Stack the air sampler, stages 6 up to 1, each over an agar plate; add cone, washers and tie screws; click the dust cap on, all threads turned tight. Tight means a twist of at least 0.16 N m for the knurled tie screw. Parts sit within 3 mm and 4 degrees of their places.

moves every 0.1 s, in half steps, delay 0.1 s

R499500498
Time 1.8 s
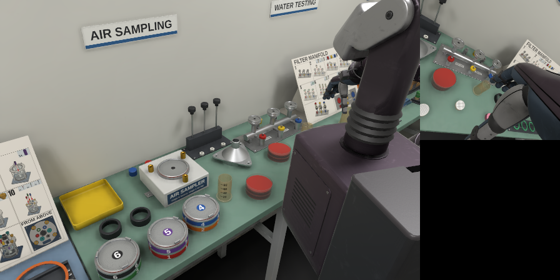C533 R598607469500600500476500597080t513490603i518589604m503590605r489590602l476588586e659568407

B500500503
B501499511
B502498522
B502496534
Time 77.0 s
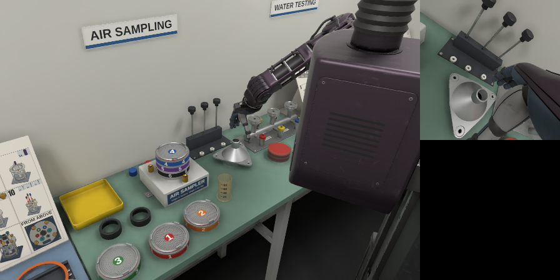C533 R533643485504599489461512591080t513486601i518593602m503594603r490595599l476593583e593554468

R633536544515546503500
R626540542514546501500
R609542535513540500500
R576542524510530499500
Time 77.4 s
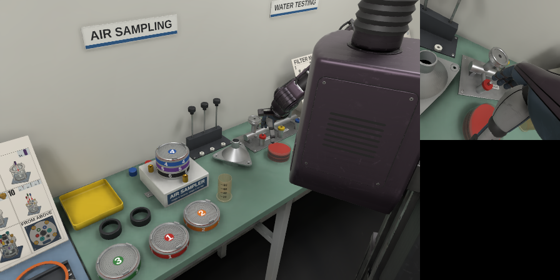C533 R558650494500600498491502600080t512485601i518594602m503594603r490595599l476593583e604554464

R539538511507518499500
R511524504
R501510502502504499500
hold
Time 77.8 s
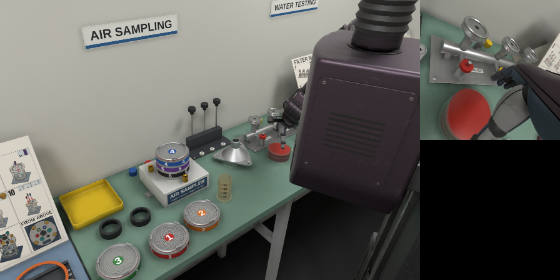C533 R569657498500600503506497600080t512485601i518594602m503594603r490595599l476593583e601556465

hold
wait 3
R496500498
hold
hold
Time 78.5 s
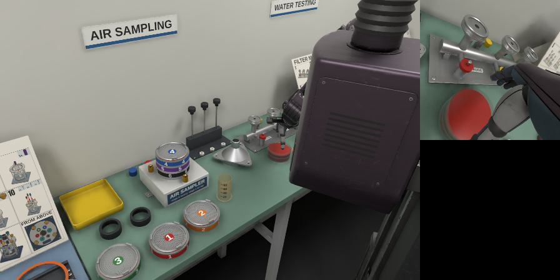C533 R569658498500600503506497600080t512485601i518594602m503594603r490595599l476593583e601556466

R499498498
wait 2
R496520495
R495540494
R495548494e462534509
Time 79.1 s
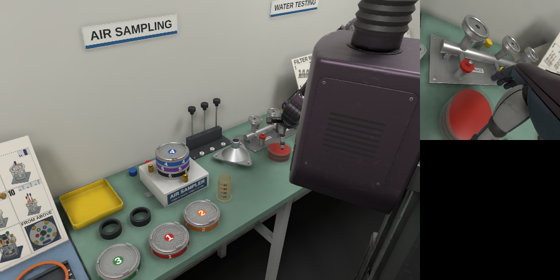C533 R569659498500600503507497600080t512485601i518594602m503594603r490595599l476593583e599557466

R497540497e480532501
R500522497e492520499
R500508497e493508501
R499498498500498500500e500500500
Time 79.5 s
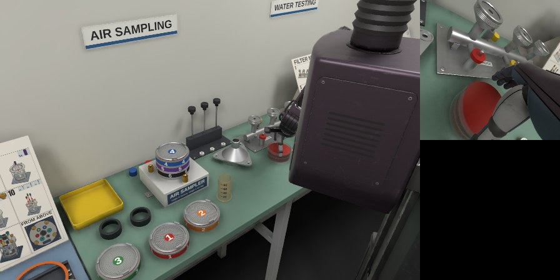C533 R568667497500600502506497600080t512485601i518594602m503594603r490595599l476593583e594563467

R499498498t500503502i500493503m500494502r500495503l500492505
Rt500511504i500486504m500488503r500489503l500489507
Rt500511504r500489502
Ri500494501m500496501r500492501l500496502
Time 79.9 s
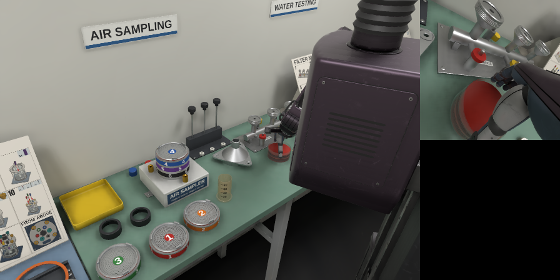C533 R568667497500600502506498600080t512488602i518588604m504589604r490590601l476586587e594563467

Rt500505502i500502500m500498500
Rt500510503i500500501m500497500
Rt500513503i500497501m500496500
Ri499495502
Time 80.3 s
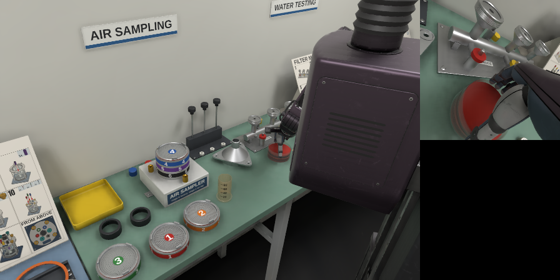C533 R568667497500600502506498600080t512490603i518587605m503586605r489583602l476582589e595563467

Rt500513503i499493502m500493500l501499501
Rr500498500
hold
Ri500493502
R499492498
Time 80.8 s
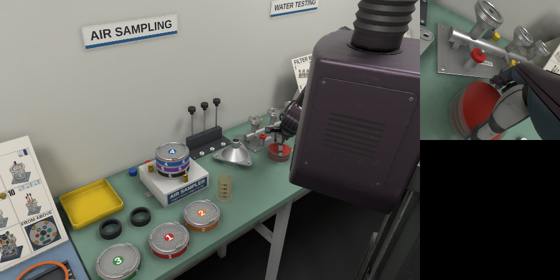C533 R568667497500600502506498600080t513490604i517587605m503586605r489583602l477580590e595562467

R499476498
R490456495502496499500
R477440488502490499500
R452438478500486500500
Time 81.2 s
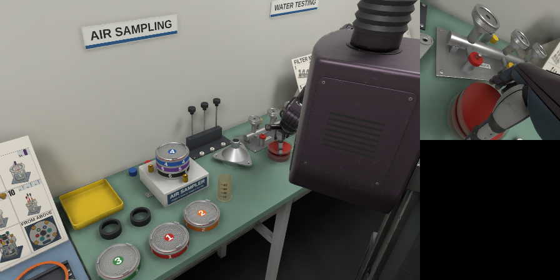C533 R568663497500600503505497600080t513490603i518586605m503586605r489583602l477580590e597560466

R427444468500482500500
R405452457500478500500
R394460454500476500500
R392466451500476500500
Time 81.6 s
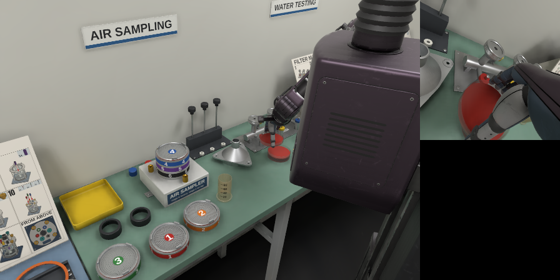C533 R555652492500600503493497600080t513490603i518586605m503586605r489583602l477580590e600556466

R389468450500476500500
R392468451500476500500t499513503r501498500
R389466450498474501500
R392466451498476501500
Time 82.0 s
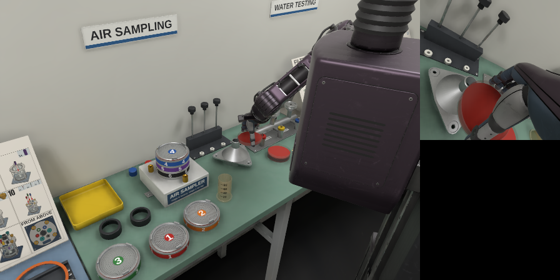C533 R534645483500600503477497597080t513490603i518586605m503585605r489583602l477580590e591559469

R392466451498476501500e428506512
R392466451500476500500e418502509
R392466451500476500500i499495501m501494501r500497501
R390466449500476500500
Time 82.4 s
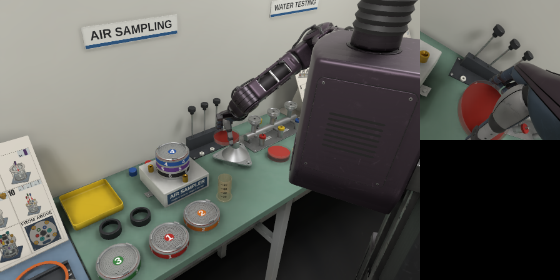C533 R513638473499600502461498592080t512490603i518586605m503585605r490583602l477580590e577561471

R392466451500476500500
R392466451500476500500i499496501r500499500
R393468452500476500500e410492488
R400478454500478500500
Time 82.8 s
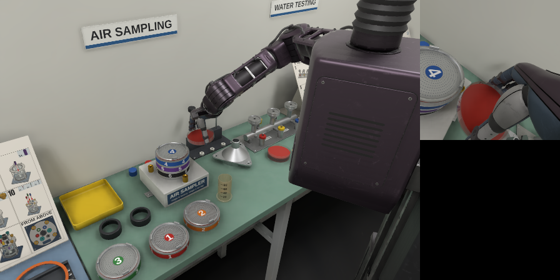C533 R491632464499600502447498584080t512489603i518585606m504585606r489582602l477580590e561562470

R412494459501480502500
R437512470500484503500
R469530482498488501500
R488530492
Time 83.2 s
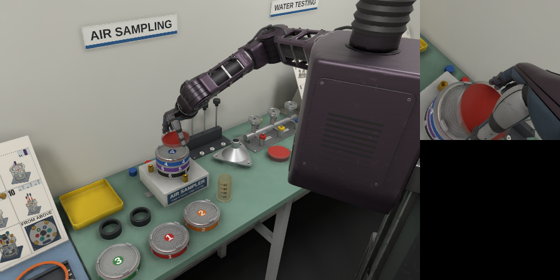C533 R474631456499600502436498576080t512489603i518585606m504585606r489582602l477580590e546562467

R499518496
R500504497501500502500
hold
hold
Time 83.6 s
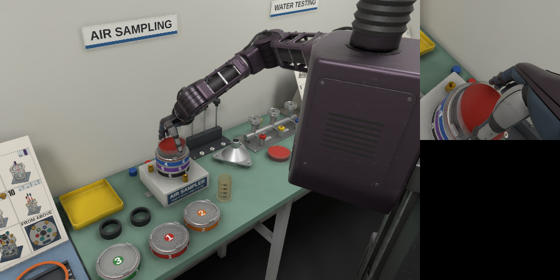C533 R472635456499600501433498575080t512489603i518585606m504585606r489582602l477580590e544564466

hold
hold
R503498497
Rt501514503i499497501m500495500r501498500
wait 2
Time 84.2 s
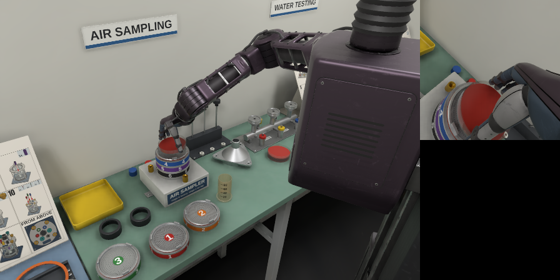C533 R472635456498600502433498575080t512490603i518585605m503585605r489582602l477580590e545564466

hold
R501510502497500505500
R500522503494500511500
R501528502495500510500
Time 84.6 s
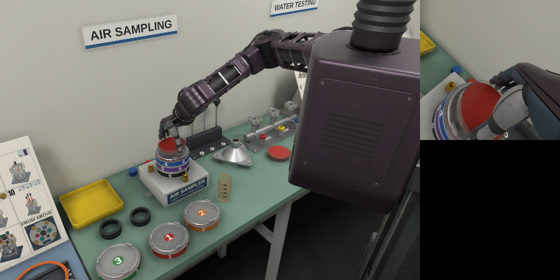C533 R472635456497600501433497575080t513491604i517586605m503585605r490582602l477580590e545565466

R502524499t498513503i499495501r500497501
R500514497500500503500
hold
R500500497t499513503i500496501m501494500r501498500
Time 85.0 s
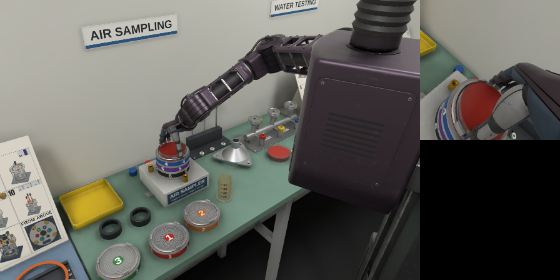C533 R472640456493600499434496575080t513490603i517586605m503585605r489582602l477580590e547568466

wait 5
R499500498
hold
hold
R500500497
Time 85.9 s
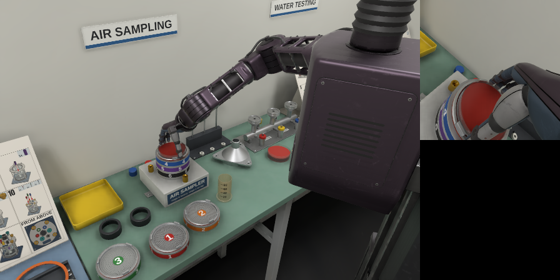C533 R472640456492600498434496575080t512490603i518586605m504586605r490583602l477580590e547568466

hold
R500502497t500506502i500498501m500497501r500499500
Rt501500500i500499500m500499500r500499500l500501500
Rt500498499i500502499m500502500r500502500l500502499
R500500497t500496498i500504499m500504500r500505500l500504498
R500492497t500493496i500511495m500511496r500513497l500510494e498492501
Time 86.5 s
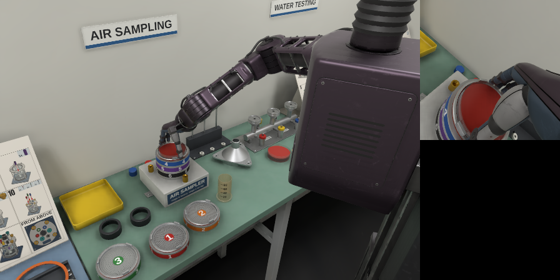C533 R472640456492600498434496575080t513487602i518586605m504587605r490584602l477581589e547568466

R500482497t500493496i500510495m500509497l499512493e501484504
R500470497t500498498m500505497
R502466499t502501500i500504497
R500470497t501502501i500503498
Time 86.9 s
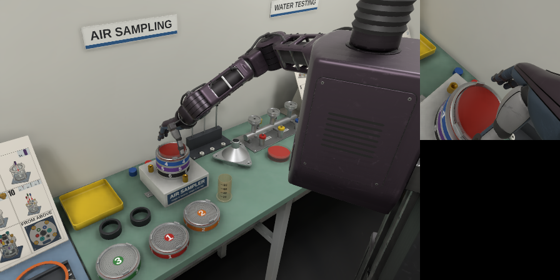C533 R472637456492600499434496575080t513481599i517593603m504596602r490595599l476593582e547566466

Rt499501501
Rt500501500
Rt501500500i500503498
Rt500500499
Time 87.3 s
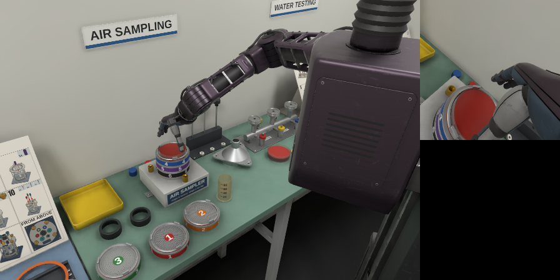C533 R472634456492600498434496575080t513484600i517592603m504596602r490596599l476593582e547564467

Rt499500500i500505497
Ri501504498m500500501r500499500
Rt499502502i502501500m500498502r500483502l501493504
Rt500505503i502498501m501496502r500451491l502468508
Rt500506503i502497501m502495502r501443469l505445491
Rt500504502i501497501m502496502r502460456l505450469
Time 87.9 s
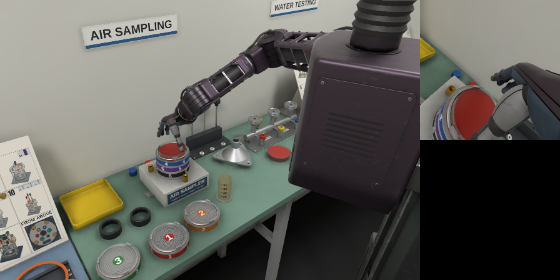C533 R472634456492600498434496575080t512485601i519592603m504594603r489574601l477582588e547564467

Rr502485466l505473464
Rm500499501
hold
hold
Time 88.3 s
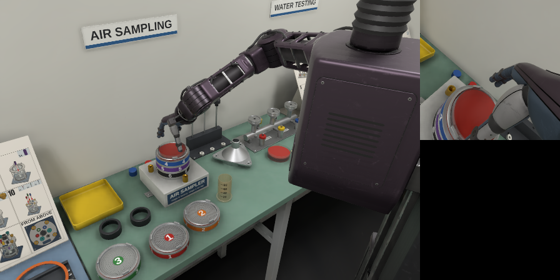C533 R472634456492600498434496575080t512489603i520590604m506590605r492534557l482532555e547564467

Rr500500499l501500498e490480501
Re479462500
R499496498e472450498
Rl500500499e473450497
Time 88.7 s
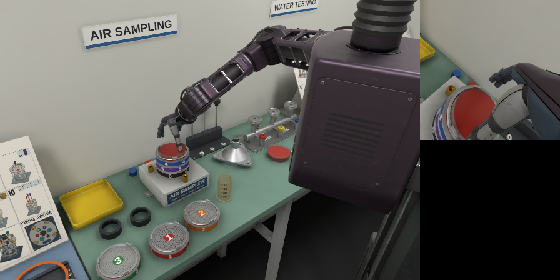C533 R472634456492600499434496575080t512489603i520590604m505590605r492533556l483532552e545561467

Rl500500499e469452492
Rl500500499e471454491
hold
Re489484496
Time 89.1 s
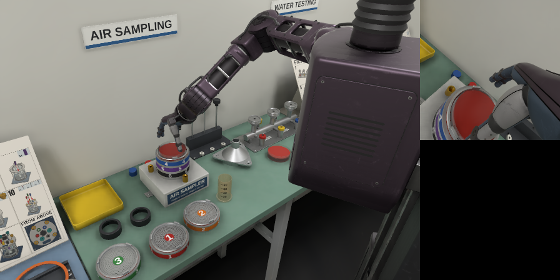C533 R472634456492600498434496575080t512489603i520590604m505590605r492533555l482532551e540551466

hold
hold
hold
hold
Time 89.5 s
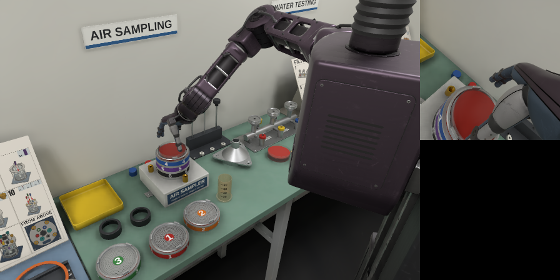C533 R472634456492600498434496575080t512489603i520590604m505590605r492533555l482532551e538549465

R499484490t500512501i500484501m500488500l500501499e507502502
R497472481e512504505
R490476461t500513501i500486501m500489500e504514502
R483496438t500512500i500488500m500488500e475530487
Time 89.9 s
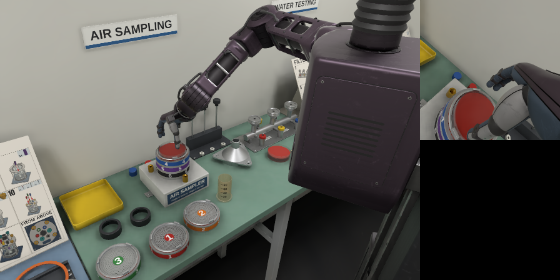C533 R471631454492600498434496575064t512500604i520575605m505579605r492533555l482533550e539550466

R473520407t500512500i500488500m500488500e444540469
R467536391497506497500t500512500i500489500m500488500e421540452
R464544388491528492500t500511500i500495500m500488500e400532430
R467542397485550486500t500510500i500495500m500492500e394518414
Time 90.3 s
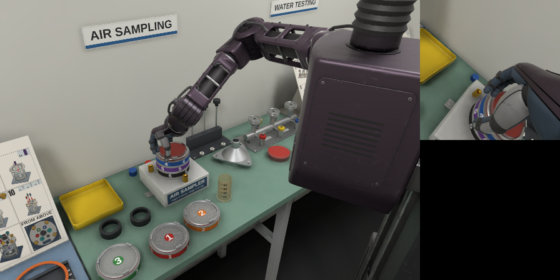C533 R466635437494600497436498577037t512514605i520562605m505565606r492533555l482533550e530556460

R471542401480562483500t500503500i500495500m500494500e398510403
R473540404477564486500t500504500i500496500m500496500e414512403
R473540404475564490500t501503499m500497499e437532412
R473540404474564491500t500501500m500499500e450536414
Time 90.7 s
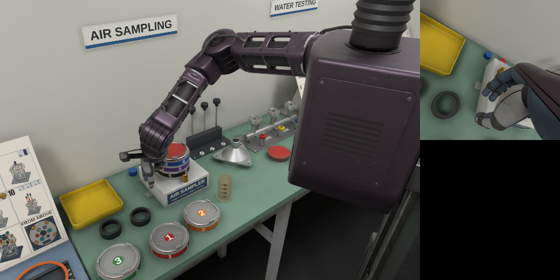C533 R460644417500599485472515595024t512521605i520557605m505557606r492533555l482533550e511559443

R474540406474564494500t500501500e461542418
R474542406473564497500e472550421
R477546409474562501500e492568433
R481548419476558502500e506578439
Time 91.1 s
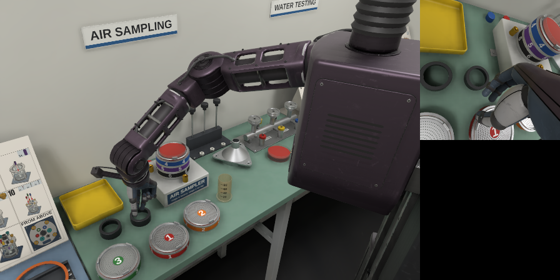C533 R455652399494595468515532593022t513522605i520557605m505557606r492533555l482533550e502568426

R489548444480544504500e513574454
R496542471488528505500e515556471
R499528490495514504500
hold
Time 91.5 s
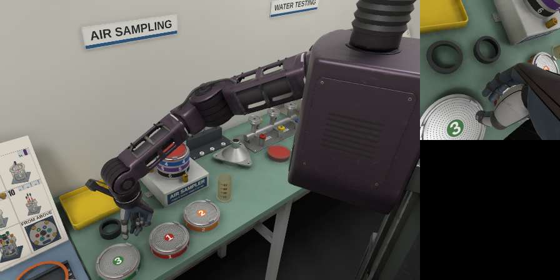C533 R452660388482590461539543581022t513522605i520557605m505557606r492533555l482533550e504582416

hold
hold
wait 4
R496510498500496500500
R492522499500492500500
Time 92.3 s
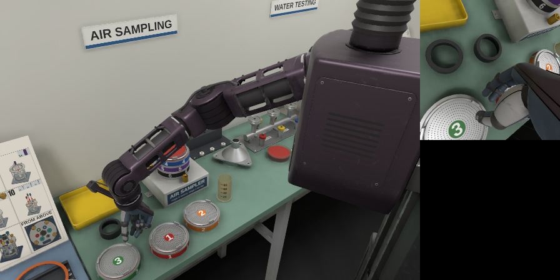C533 R452661389481590461539543581022t513522605i520557605m505557606r492533555l482533550e504583416

R493534498500492500500e508528472
R497536497500494500500
R502532499
R500522497
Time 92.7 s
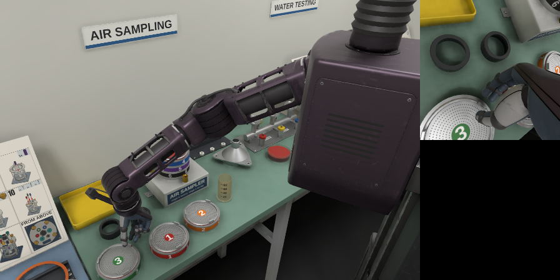C533 R451667389483590460536544583022t513522605i520557605m505557606r492533555l482533550e505587411

R502514499
hold
hold
Rt500505500i500495500m500494500
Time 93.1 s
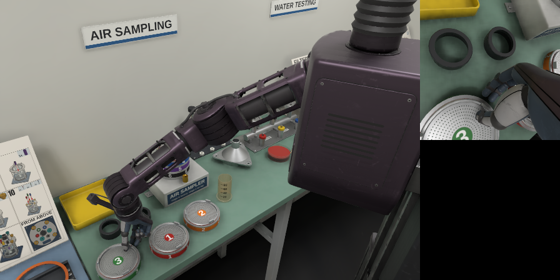C533 R451670389483590460535544583022t513522605i520557605m505557606r492533555l482533550e506589408

hold
Rt500505500i500494500m500494500
Rt500505500i500494500m500494500
Rt500505500i500494500m500494500
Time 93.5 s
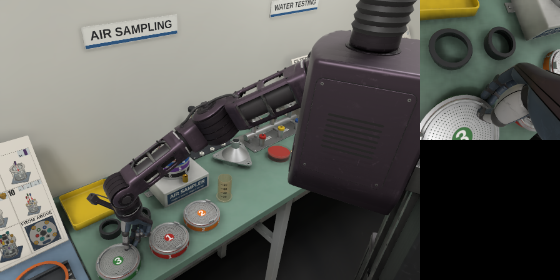C533 R451670389483590460535544583011t513527605i520551606m505551606r492533555l482533550e506589408

Rt500501500m500494500
Rt500505498i499498499m500498498
Rt501511496i499497498m500497497r500501498l500500498
Rt502516495i499496498m500496497r500500497
Rt501513496i499495498
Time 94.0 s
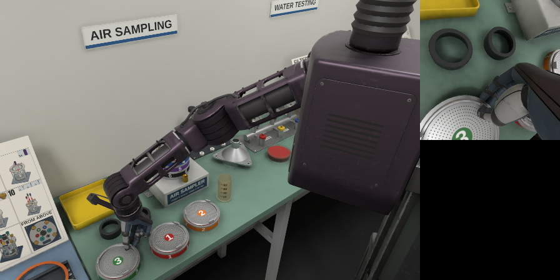C533 R451670389483590460535544583007t513528604i520548605m506548605r492534554l482533549e506589408

Ri499494498m499494497r500500498l501500498
Rm499493497r500500498
Rr500500498l501500498
hold
R500492497r500500498l500500498
R500478497498498501500
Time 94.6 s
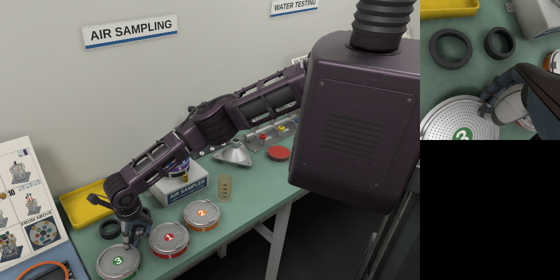C533 R451670389483590460535543583007t512528604i520548605m505548605r492533551l483533546e505589408

R500456503498496501500
R503434510500490500500r500501498l500501498
R505420525500486500500e496452569
R508420540500484500500e497436576
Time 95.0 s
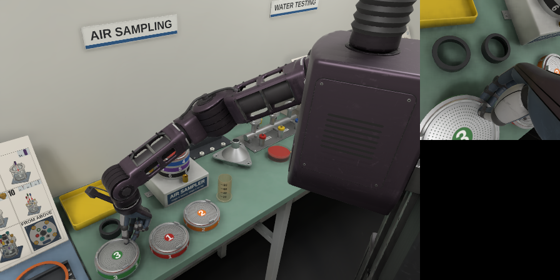C533 R451663389484590459533544584007t512529604i520548605m505548606r492534549l482534544e505586414

R512430561500482500500e501424581
R518440579499480498500r499501499l500501500e508416583
R523446594499478498500e518414582
R524450601497478500500e528426579
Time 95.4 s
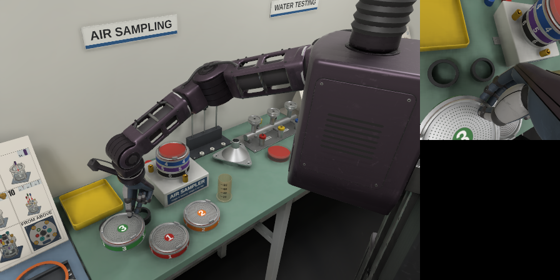C533 R453649400489590458522543587007t512529604i520548605m505548606r492534548l482534543e505572430

R523450604500478500500
R525450605500478500500
R523450604500478500500
R523450604499478498500
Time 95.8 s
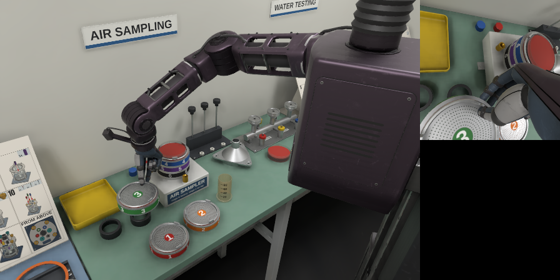C533 R458640421496590457509544590007t512529604i520548605m505548606r491535547l482535543e513560445

R523450604500478500500e554462554
R523450604500478500500
R523450604500478500500
R523452604500478500500
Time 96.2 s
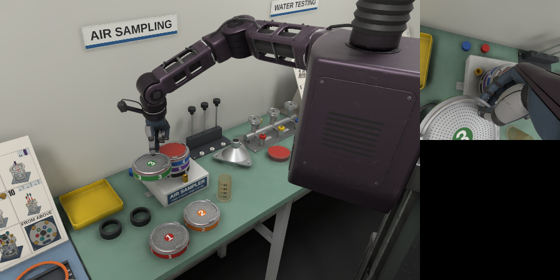C533 R462630442502590456495544590007t512529604i520548605m505548606r491535547l482535543e523553456

R522458597500478500500
R522472587500480500500
R516492571500484500500
R512518553500488500500
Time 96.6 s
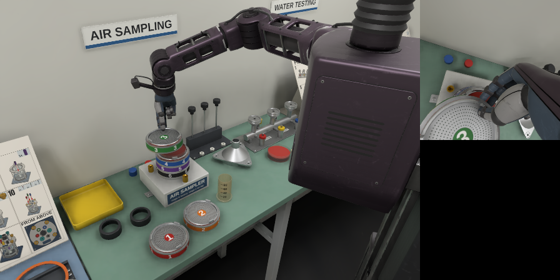C533 R467622461509590457482544588007t512529604i520548605m505548606r491535547l482535543e532550462

R506538532502490499500e500518497
R505546515502490499500e493528495
R503538503
hold
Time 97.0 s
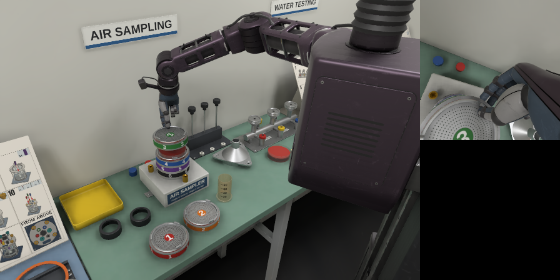C533 R469628470512590458476544586007t512529604i520548605m505548606r491535547l482535543e533553462

hold
hold
hold
R500498497
R502506496500498503500
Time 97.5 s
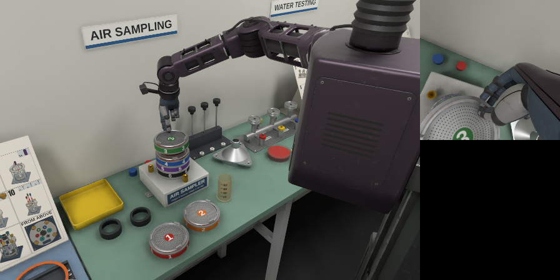C533 R469631470513590458475544586007t512529604i520548605m505548606r491535547l482535543e533555462

R502518493500498506500
R503526495500500506500
R502526496
R502520496501500502500
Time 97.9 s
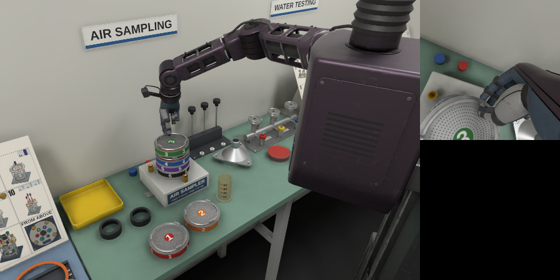C533 R469634469511590458473543586007t512529604i520548605m505548606r491535547l482535543e534557462

hold
hold
hold
hold
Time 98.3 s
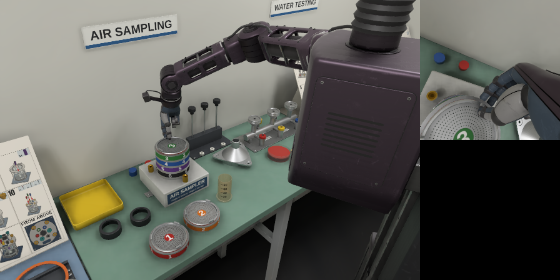C533 R469637469510590458473543586006t512529604i520548605m505548605r491535547l482535543e533559462

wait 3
R502498496
hold
hold
R500498497
Rt502513496r500501500
Rt501506498i500498499m500497498
R500500497t499500500i500499500m500499500r500499500
Rt500498500i500502500m500502500r500499500
R502498496t500496500i500504500m500505500
R502492496t500493500i500509500m500509500r500500501l500500501
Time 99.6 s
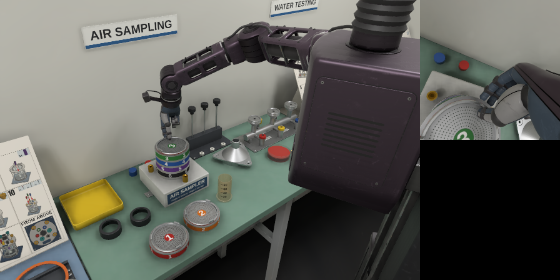C533 R469637469510590458473543586010t512526605i520549605m505549606r492535547l482535543e533559462

R500480497m500507500r500501504l500500503
R500470497t500498500i500504500r500499505l500499503
R500464497i500501500m500501500r500499503l501497503
R502470499r500500502l501498503
